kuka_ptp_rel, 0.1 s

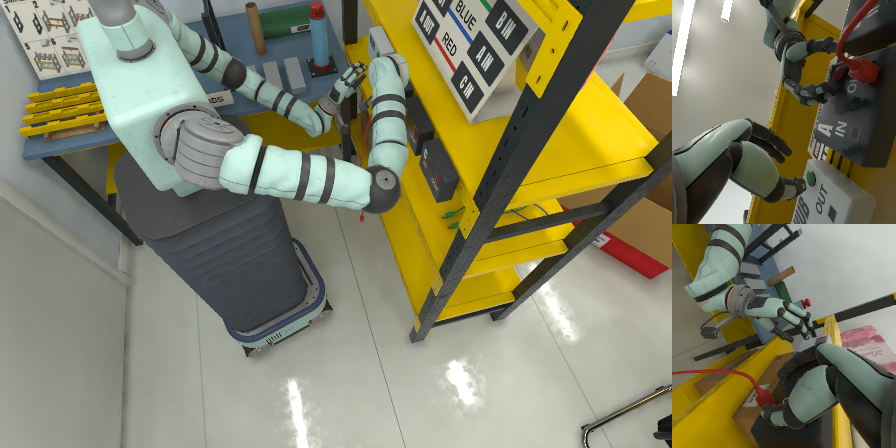R joints 56 42 -52 98 87 -66 -10, 507 -61 1096, 32 -2 -95, 17 99 3, 36, tips 13 15 104, 18 64 105, 3 64 106. L joints 32 15 -62 67 38 97 -95, 516 65 1093, 97 13 22, 18 26 -95, 30, tips 13 -18 104, 18 -61 105, 3 -61 105. Torso joints 408. Base. Camera 30 -728 1829, 21 46 -86, 87 -48 -5

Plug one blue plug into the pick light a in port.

R: PTP_REL {A1 -0.41, A2 1.22, A3 0.10, A4 2.44, A5 -0.26, A6 -0.34, A7 1.60}
R: GRIP(38.0)
L: GRIP(30.1)
